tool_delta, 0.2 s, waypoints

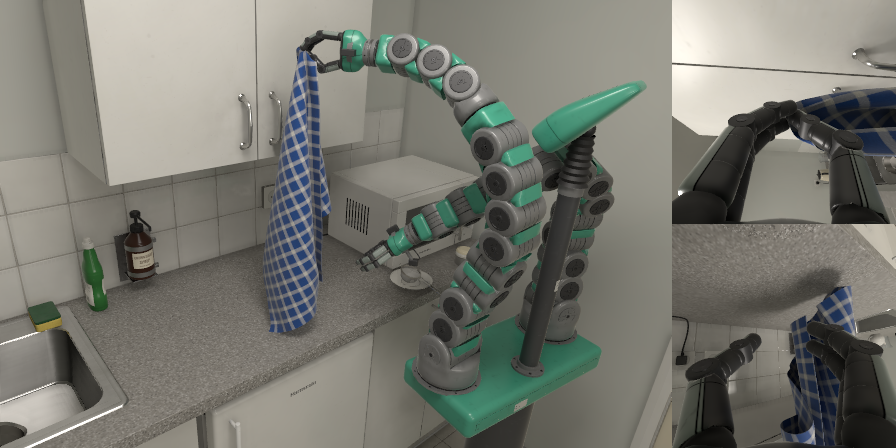R 118 674 1293, -74 63 22, -29 -2 -96, 50, tips 0 -34 146, 12 33 147, -12 33 147. L -61 110 1282, -93 0 38, 0 100 1, 0, tips 0 13 144, 12 6 144, -12 0 146. Camera 870, 2 40 92, 100 -5 0

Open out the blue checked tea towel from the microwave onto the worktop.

R481519532500499499499t500500500i500500500m500500500 L500500500500500500500t500491496i500506497m500510495
